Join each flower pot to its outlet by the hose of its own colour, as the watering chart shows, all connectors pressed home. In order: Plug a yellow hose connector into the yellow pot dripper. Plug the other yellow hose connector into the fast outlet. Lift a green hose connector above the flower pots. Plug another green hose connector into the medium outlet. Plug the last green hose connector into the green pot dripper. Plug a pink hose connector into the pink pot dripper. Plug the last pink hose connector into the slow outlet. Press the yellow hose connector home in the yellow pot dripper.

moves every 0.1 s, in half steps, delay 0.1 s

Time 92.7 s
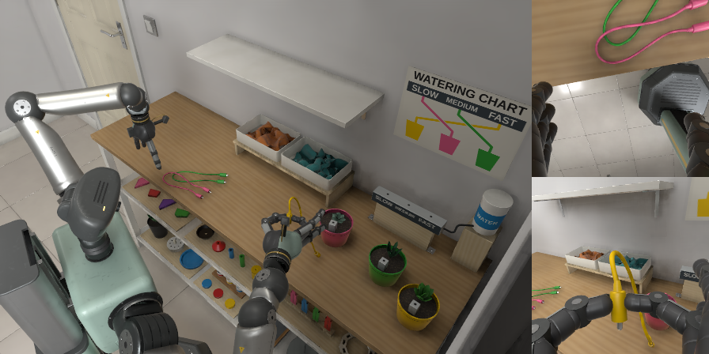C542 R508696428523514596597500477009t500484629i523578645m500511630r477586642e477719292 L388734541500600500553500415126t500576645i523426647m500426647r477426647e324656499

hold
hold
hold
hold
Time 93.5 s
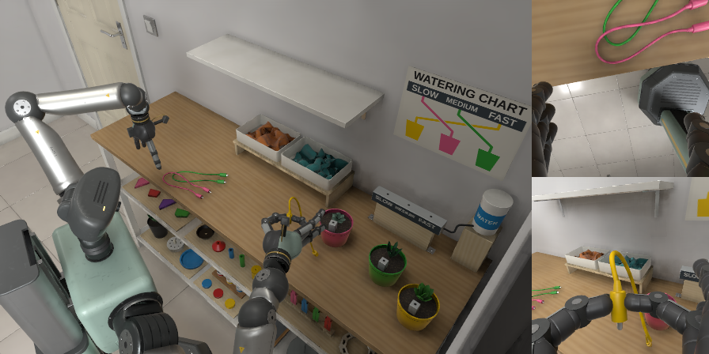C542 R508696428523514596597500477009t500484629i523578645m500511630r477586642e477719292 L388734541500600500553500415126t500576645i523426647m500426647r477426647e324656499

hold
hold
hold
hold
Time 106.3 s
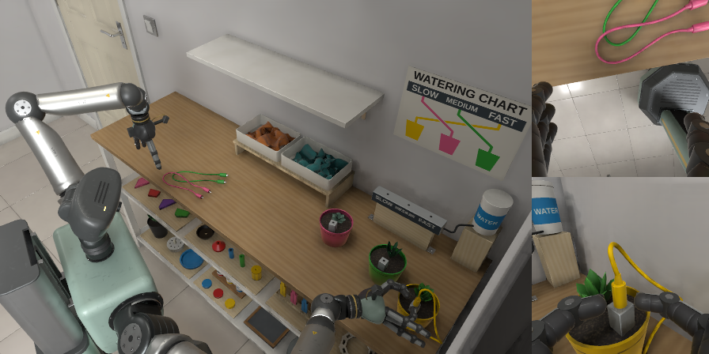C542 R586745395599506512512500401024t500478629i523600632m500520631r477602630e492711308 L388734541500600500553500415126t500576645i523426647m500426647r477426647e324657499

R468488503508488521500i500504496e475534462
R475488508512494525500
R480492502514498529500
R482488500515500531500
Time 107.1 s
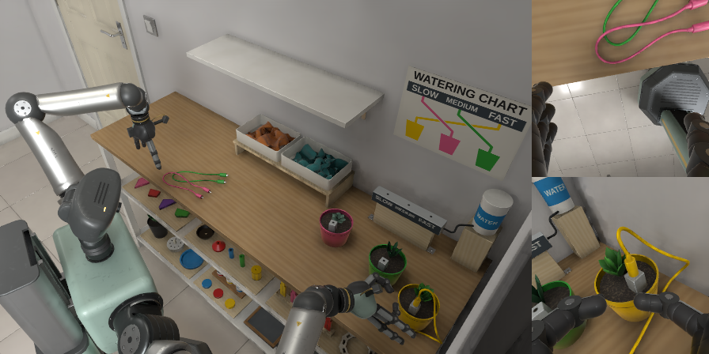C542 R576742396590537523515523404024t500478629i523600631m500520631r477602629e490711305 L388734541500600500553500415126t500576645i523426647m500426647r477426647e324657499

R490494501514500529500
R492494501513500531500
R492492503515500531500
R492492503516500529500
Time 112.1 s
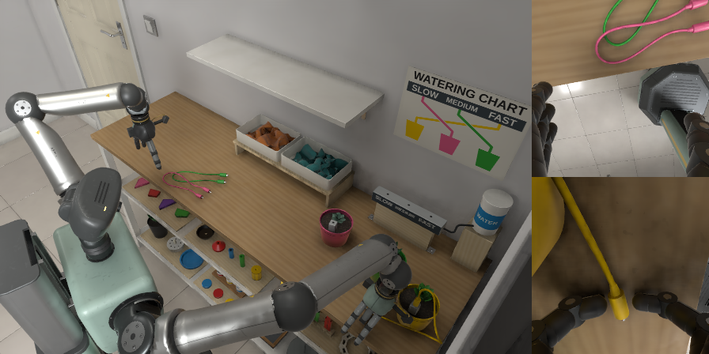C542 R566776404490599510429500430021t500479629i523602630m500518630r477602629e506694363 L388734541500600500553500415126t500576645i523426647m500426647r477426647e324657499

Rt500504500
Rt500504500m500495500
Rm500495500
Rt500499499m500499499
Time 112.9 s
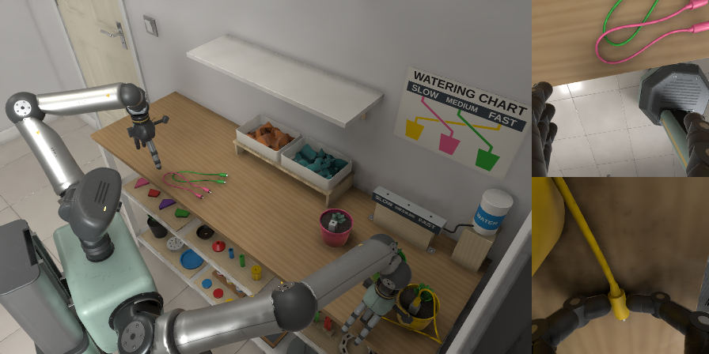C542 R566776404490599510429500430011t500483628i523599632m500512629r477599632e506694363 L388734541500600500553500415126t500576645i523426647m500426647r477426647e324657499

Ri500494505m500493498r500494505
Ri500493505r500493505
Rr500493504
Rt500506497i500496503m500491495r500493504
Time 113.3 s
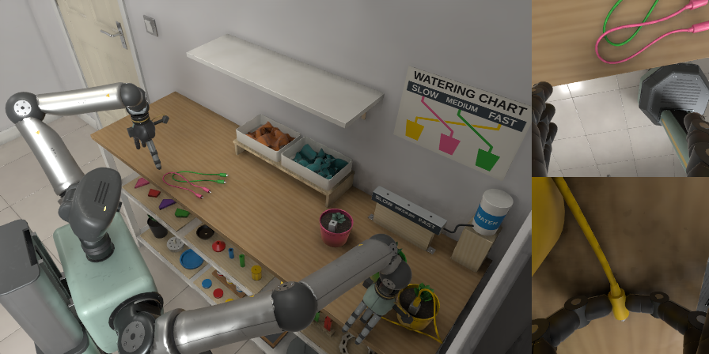C542 R566776404490599510429500430010t500484628i523592638m500511630r477592638e506694363 L388734541500600500553500415126t500576645i523426647m500426647r477426647e324657499

R496490500t500509495i500495503m500486492r500493504
R494478499t500510495i500495503m500485491r500493504
R492460499t500510495i500498501r500493504
R492446499t500510495i500497501r500494503
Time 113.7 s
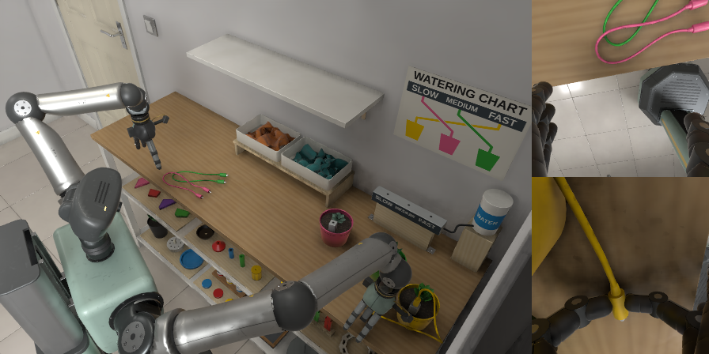C542 R566773404490599510429500430009t500484628i523586642m500511630r477584642e505691363 L388734541500600500553500415126t500576645i523426647m500426647r477426647e323657499

R492436501i500497501r500495502
R492432503i500496502e480460524
R490430503501498494500i500495502
R490430501501498486500i500495502
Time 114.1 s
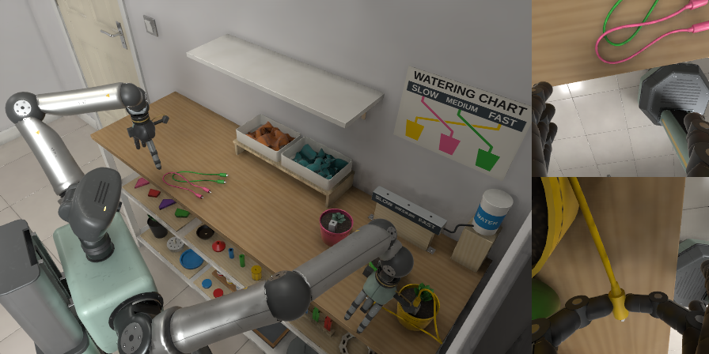C542 R565759405491599510429501430008t500485628i523583643m500511630r477578645e501683365 L388734541500600500553500415126t500576645i523426647m500426647r477426647e323656499

R494430497504498476500
R498432500505496470500
R500430504505494468500
R501430508507494466500
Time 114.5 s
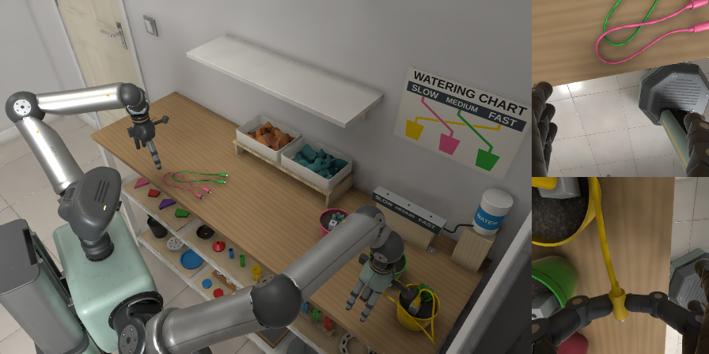C542 R564744405509599512432515428008t500485628i523579644m500511630r477578645e495675352 L387734541500600500553500415126t500576645i523426647m500426647r477426647e323657499

R503432510507496466500
R503434506505496466500
R503434508505494466500
R503436510507494466500
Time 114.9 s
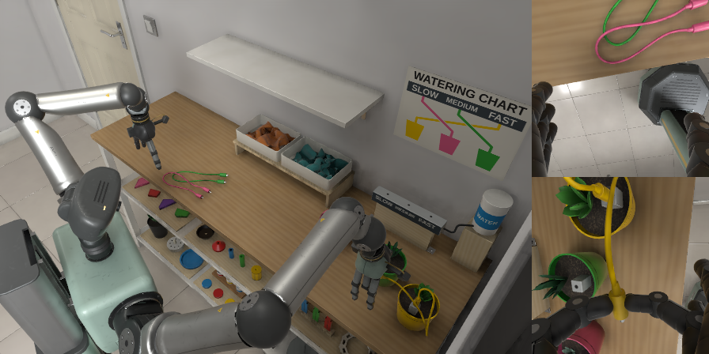C542 R566732407530594516440532427008t500485628i523578644m500511630r477578645e491671343 L388734541500600500553500415126t500576645i523426647m500426647r477426647e323656499

R505444510505496470500
R507452509504498476500
R503466506504498482500
R502478502503498488500
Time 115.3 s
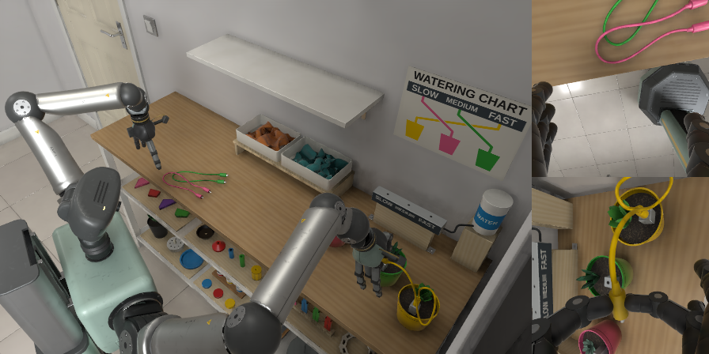C542 R568718410550584521452548427008t500485628i523578644m500511630r477578645e487669336 L387734541500600500553500415126t500576645i523426647m500426647r477426647e324656499

R500490500501498494500
R500496498
hold
hold
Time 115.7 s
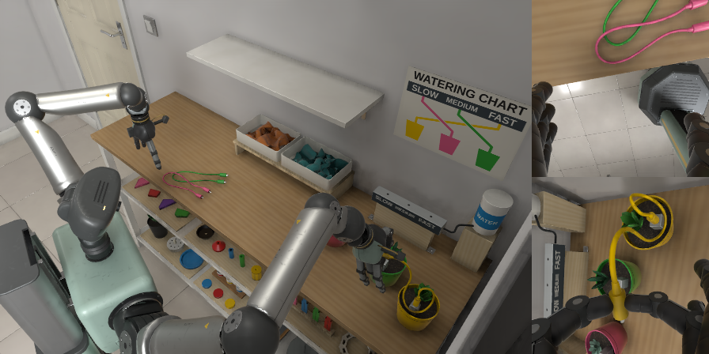C542 R568716410553582522454550426008t500485628i523578644m500511630r477578645e486669335 L388734541500600500553500415126t500576645i523426647m500426647r477426647e324656499

hold
hold
hold
hold
R500486500500500498500
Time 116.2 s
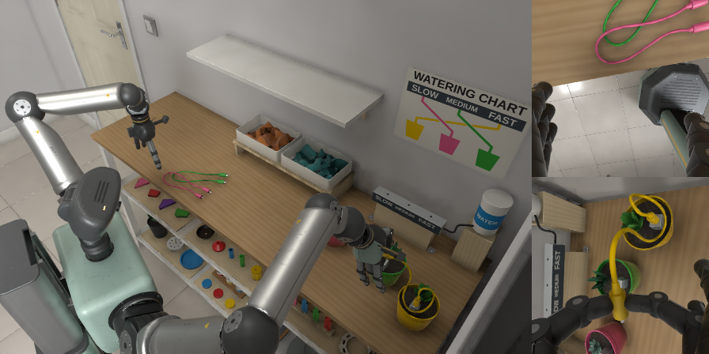C542 R568716410553582522454550426008t500485628i523578644m500511630r477578645e486669335 L388734541500600500553500415126t500576645i523426647m500426647r477426647e323656499

R502474500498500496500
R504456502495498492500
R508442503493496487500
R512430505493496485500
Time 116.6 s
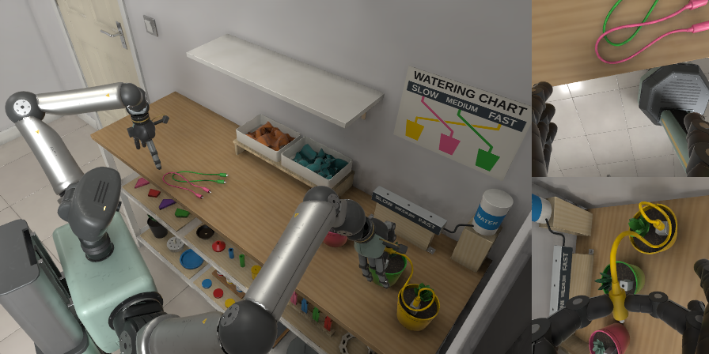C542 R570708410558579520459550424008t500485628i523578644m500511630r477578645e484666338 L388734541500600500553500415126t500576645i523426647m500426647r477426647e323656499

R515426509491496485500
R521424516490494481500
R522428522490494479500
R528434529488494477500e496490548
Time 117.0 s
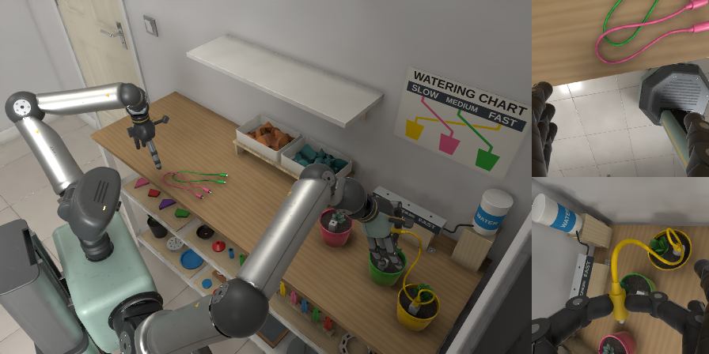C542 R575692414566573517468549419008t500485628i523578644m500511630r477578645e481660347 L388734541500600500553500415126t500576645i523426647m500426647r477426647e323656499

R533446535486492473500
R539472542484488473500
R542492548484484475500e521516538
R546510552484484477500
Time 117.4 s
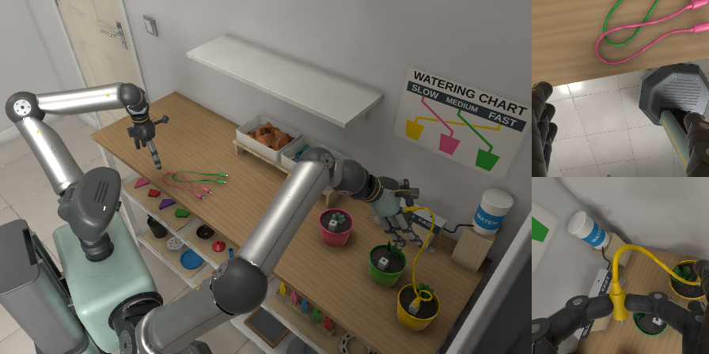C542 R582685421576563516482544412008t500485628i523578644m500511630r477578645e482660354 L387734541500600500553500415126t500576645i523426647m500426647r477426647e324657499

R549518554484484479500e535534537
R549520558484484481500e541540538
R547526556486484481500
R547530556486482479500e531542537
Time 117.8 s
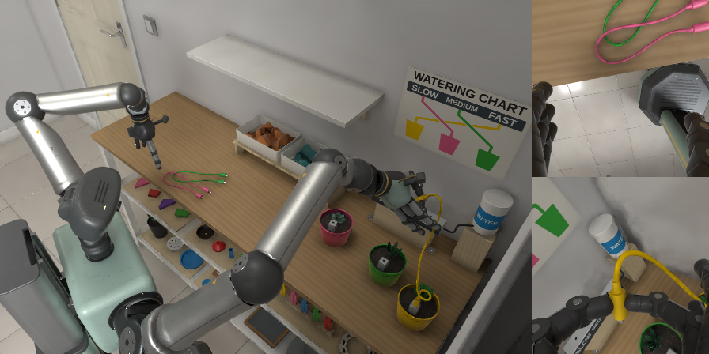C542 R595690436583552519501533405008t500485628i523578644m500511630r477578645e491668365 L388734541500600500553500415126t500576645i523426647m500426647r477426647e323656499

R546530552486484479500
R544536548486490479500
R542542548486496479500
R540548548488500479500e523546554
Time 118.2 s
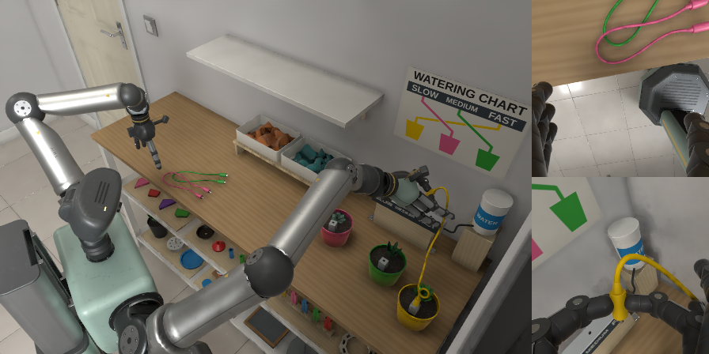C542 R604697445588543520512522403008t500485628i523578644m500511630r477578645e494674371 L388734541500600500553500415126t500576645i523426647m500426647r477426647e324657498

R540552548490502477500
R539556540490502479500e520558552
R535560537490502479500
R531562535492502479500e516568548
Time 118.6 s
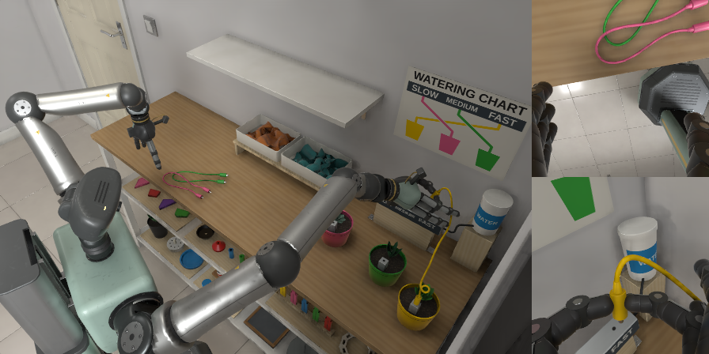C542 R614710456594530515512510401008t500485628i523578644m500511630r477579644e499688386 L388734541500600500553500415126t500576645i523426647m500426647r477426647e323657499

R529564537492502479500
R523562530491502483500
R516550523493500485500e507556533
R511538513495500490500
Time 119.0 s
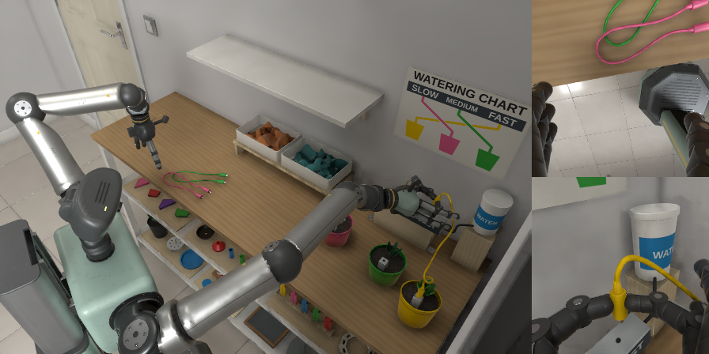C542 R620723463598519512512502401008t500485628i523578644m500511630r477579644e501701395 L388734542500600500553500415126t500576645i523426647m500426647r477426647e323657498

R510526505497500492500
R504510502
hold
hold
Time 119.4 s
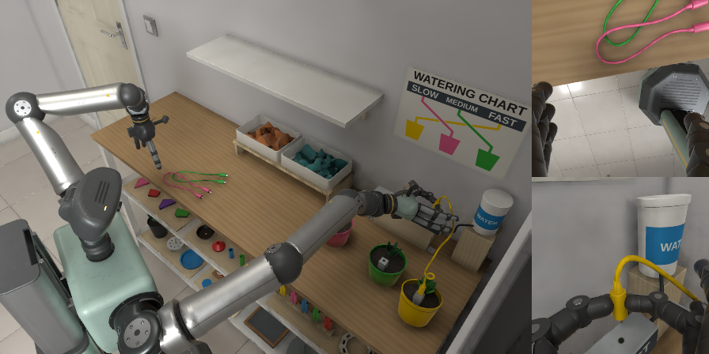C542 R621727464598515511511500401008t500485628i523578644m500511630r477579644e501705397 L387734542500600500553500415126t500576645i523426647m500426647r477426647e323657498

hold
hold
hold
hold
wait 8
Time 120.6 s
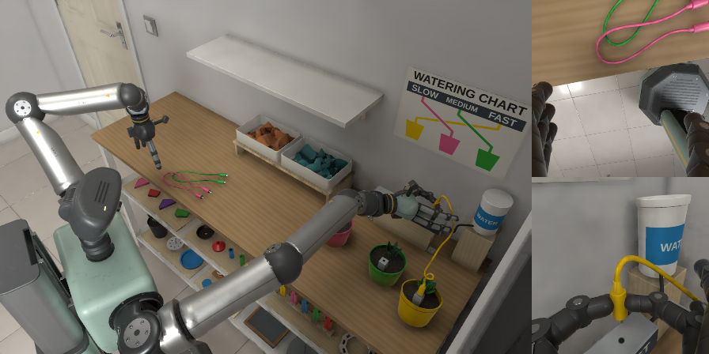C542 R621727464598515511511500401008t500485628i523578644m500511630r477579644e501704397 L387734542500600500553500415126t500576645i523426647m500426647r477426647e323657498

hold
hold
hold
hold
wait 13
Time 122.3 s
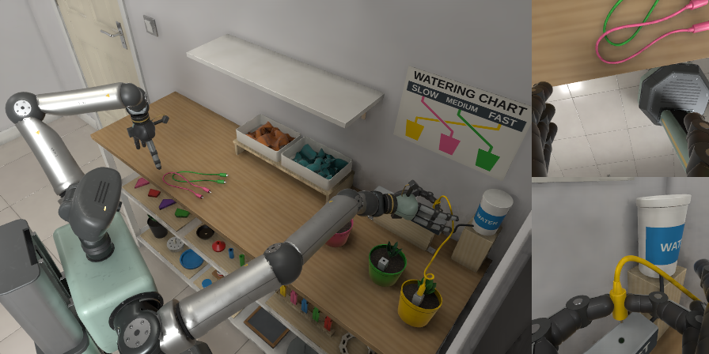C542 R621727464598515511511500401008t500485628i523578644m500511630r477579644e501704397 L387734542500600500553500415126t500576645i523426647m500426647r477426647e323657498

hold
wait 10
Rt500510495i500499501m500484491
hold
hold
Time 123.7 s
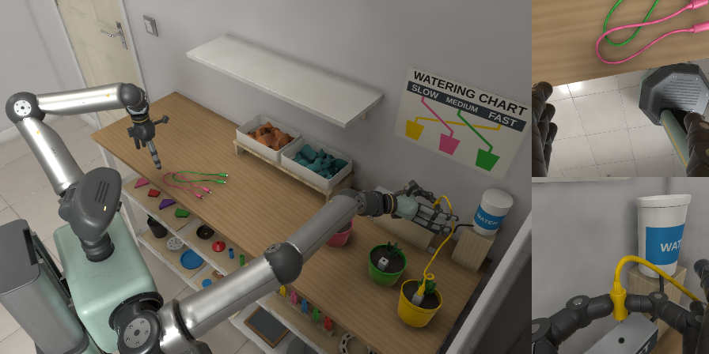C542 R621727464598515511511500401008t500485628i523578645m500511630r477579644e501704397 L387734542500600500553500415126t500576645i523426647m500426647r477426647e323657498

hold
hold
hold
hold
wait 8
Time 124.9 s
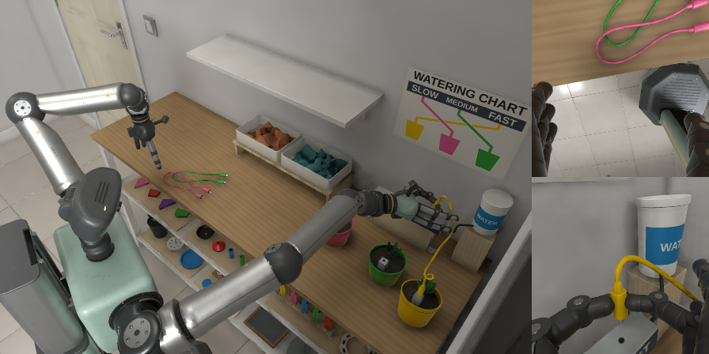C542 R621727464598515511511500401008t500486629i523578645m500511630r477579644e501704397 L387734542500600500553500415126t500576645i523426647m500426647r477426647e323657498

hold
hold
hold
hold
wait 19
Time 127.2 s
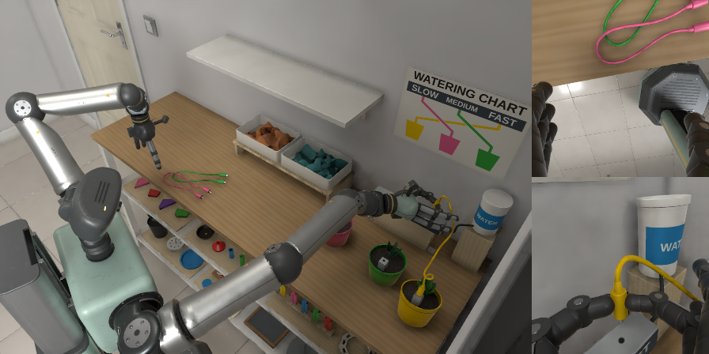C542 R621727464598515511511500401008t500486629i523578645m500511630r477579644e501704397 L387734542500600500553500415126t500576645i523426647m500426647r477426647e323657498

hold
hold
hold
hold
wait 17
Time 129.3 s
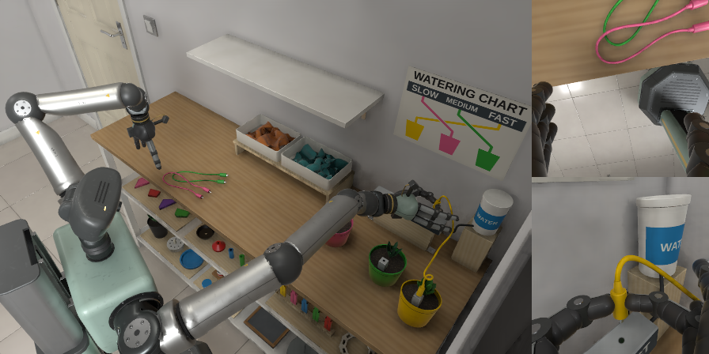C542 R621727464598515511511500401008t500486629i523578645m500511630r477579644e501704397 L387734542500600500553500415126t500576645i523426647m500426647r477426647e323657498

hold
R495496492
R489492485
R484486475
R477484470
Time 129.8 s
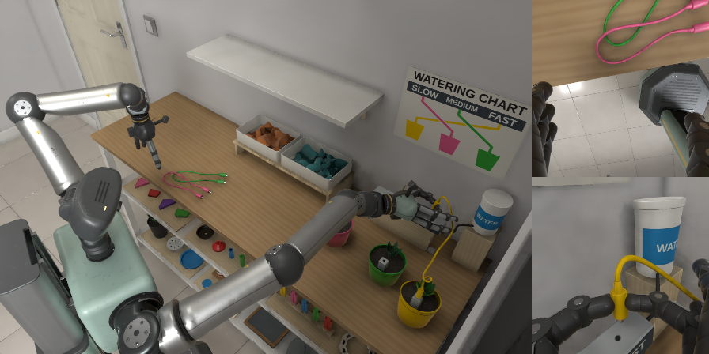C542 R619725462598515511511500401007t500486629i523578645m500511630r477579644e502701392 L387734542500600500553500415126t500576645i523426647m500426647r477426647e323657498

R473478464
R469478459
R468476455502500502500
R468476457500500504500
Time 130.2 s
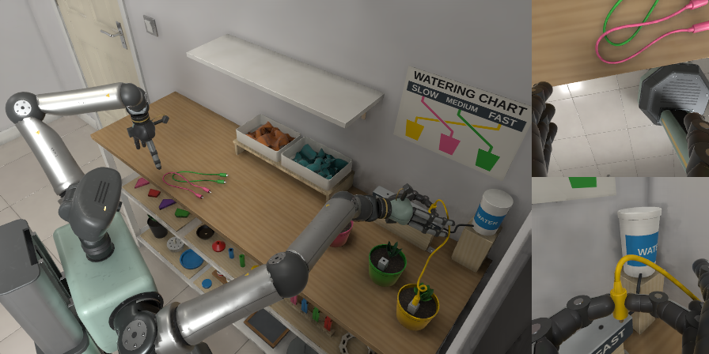C542 R613721454598516511511500401007t500486629i523578645m500511630r477578645e503693380 L387734542500600500553500415126t500576645i523426647m500426647r477426647e323657498

R470472457499502508500
R472472457499504512500
R470470457499504514500
R470472457499502514500
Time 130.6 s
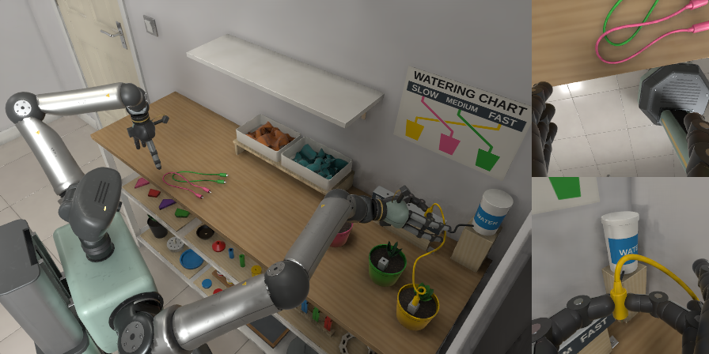C542 R607716446597522510510500400007t500486629i523578645m500511630r477577645e503688372 L387734541500600500553500415126t500576645i523426647m500426647r477426647e323657499

R472470457499502514500
R472468457499504514500
R469466461499504514500
R469466461499504514500
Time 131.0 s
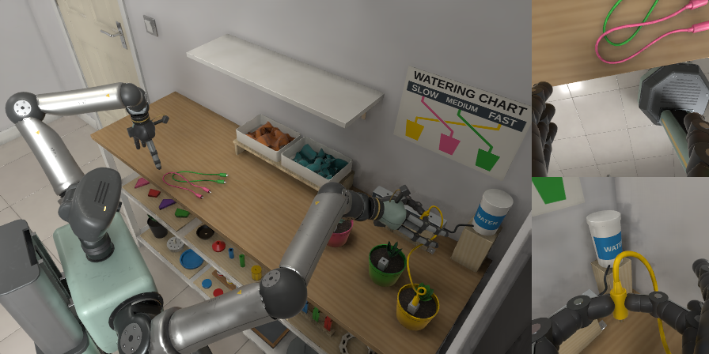C542 R600710437595532508508501400007t500486629i523578645m500511630r477577645e501683364 L387734541500600500553500415126t500576645i523426647m500426647r477426647e324657499

R469464461499504514500
R471464461499504514500
R471464463499502514500
R471466463499502514500
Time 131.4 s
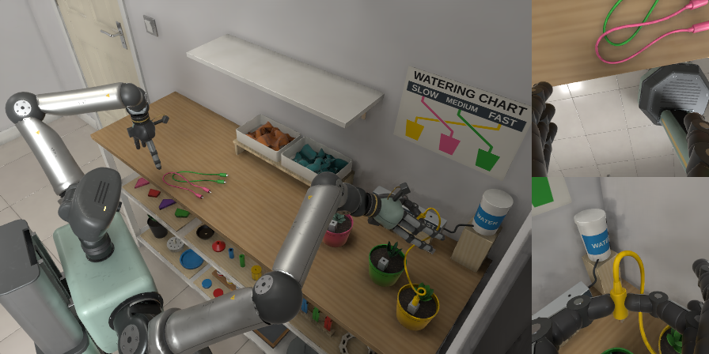C542 R593702428590542505505501400007t500486629i523578645m500511630r477577645e497677358 L387734541500600500553500415126t500576645i523426647m500426647r477426647e324657499

R475468468499504512500
R478472472499504512500
R484478481499502508500e486478501
R489486487500502504500
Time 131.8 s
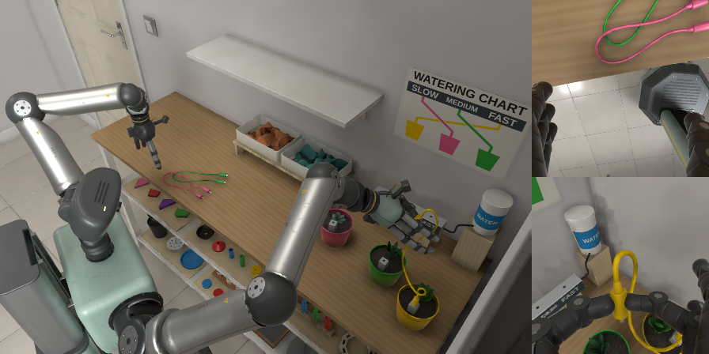C542 R588697423587549503504501400007t500486629i523578645m500511630r477577645e494673356 L388734541500600500553500415126t500576645i523426647m500426647r477426647e324657499

hold
R496498498500500502500
R498498498
hold
